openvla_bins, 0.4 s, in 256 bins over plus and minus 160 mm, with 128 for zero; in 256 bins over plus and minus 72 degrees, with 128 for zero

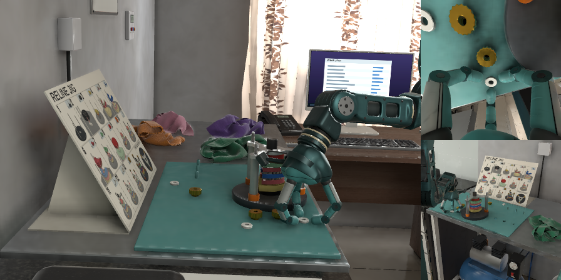R 185 166 1049, -3 97 23, 80 -11 59, 32, tips 0 -25 136, 21 12 137, -21 12 136. Base. Camera 400, 3 -97 -23

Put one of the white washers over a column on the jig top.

128 128 128 128 128 128 23 128 134 128 122 124 128 133 125 128 128 128 128
